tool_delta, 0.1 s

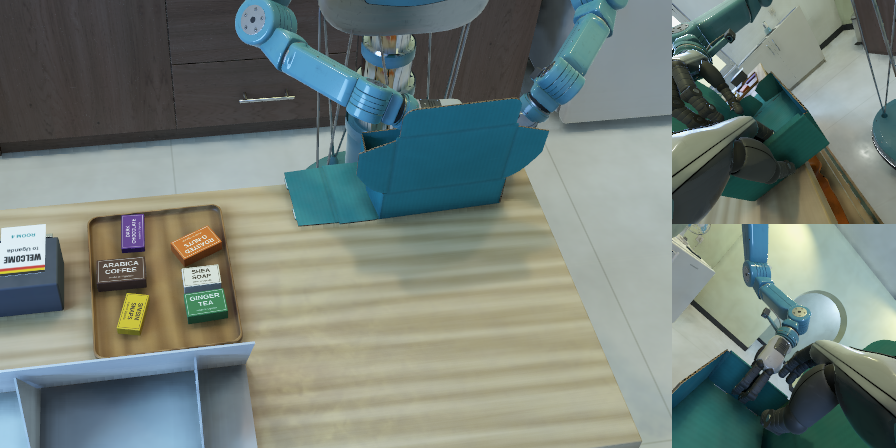R 297 1302 1447, 46 88 6, 88 -47 12, 52, tips 15 13 124, 21 80 125, 4 80 125. L 377 1392 1492, 0 100 0, 96 0 28, 5, tips 16 -48 123, 21 -67 125, 4 -69 124. Base. Camera 2222, 4 73 68, 100 -5 0

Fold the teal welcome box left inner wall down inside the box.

R513456468500499502501t500501500i500500500m500500500 L500500500500500500502t500501500i500498500m500498500 B500500500
